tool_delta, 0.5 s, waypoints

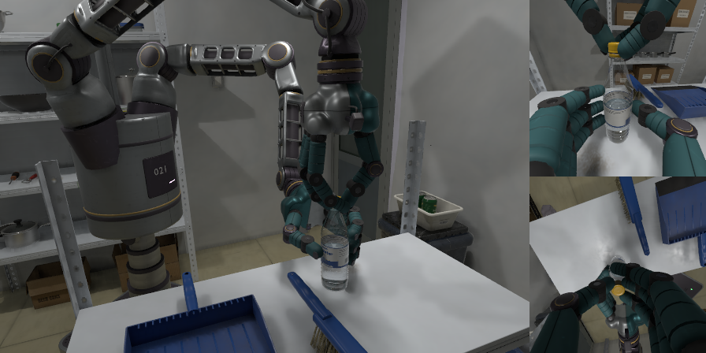R 142 247 637, 0 100 0, -100 0 -5, 13, tips 0 -21 230, 37 -3 228, 0 20 234, -37 16 235. L 138 377 663, 20 17 -96, -98 0 -21, 52, tips 0 41 231, 37 -39 234, 0 -39 234, -37 -40 234. Camera 471, -1 29 96, 100 5 0

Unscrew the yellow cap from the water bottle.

R500498499500499483487t500517493i500505502m500486495r500484494 L500500500500500499485t500471491i500516495m500517495r500518495
